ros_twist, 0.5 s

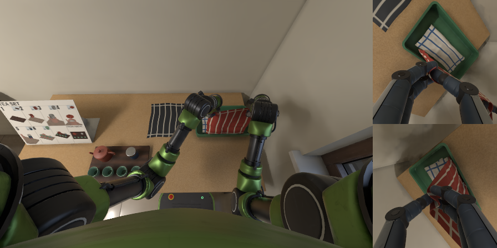R 518 -317 1035, 31 -10 -95, -85 42 -32, 0, tips 0 -8 144, 12 1 146, -12 0 145. L 512 -124 1035, 27 -17 -95, 57 -77 30, 0, tips 0 0 143, 12 -4 146, -12 -2 147. Base. Camera 98 0 1655, 48 1 -88, 2 -100 0

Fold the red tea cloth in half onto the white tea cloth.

right_twist: {linear: {x: 0.048, y: 0.002, z: -0.033}, angular: {x: -0.01, y: 0.00, z: 0.03}}
right_gripper: {position: 0.000}
right_thumb: {thumb_x: 0.000, thumb_y: 0.000, thumb_z: 0.000}
right_index: {index_x: 0.000, index_y: 0.000, index_z: 0.000}
right_middle: {middle_x: 0.000, middle_y: 0.000, middle_z: 0.000}
left_twist: {linear: {x: 0.047, y: 0.001, z: -0.033}, angular: {x: -0.01, y: 0.00, z: 0.04}}
left_gripper: {position: 0.000}
left_thumb: {thumb_x: 0.000, thumb_y: 0.000, thumb_z: 0.000}
left_index: {index_x: 0.000, index_y: 0.000, index_z: 0.000}
left_middle: {middle_x: 0.000, middle_y: 0.000, middle_z: 0.000}
cmd_vel: {linear: {x: 0.000, y: 0.000}, angular: {z: 0.000}}
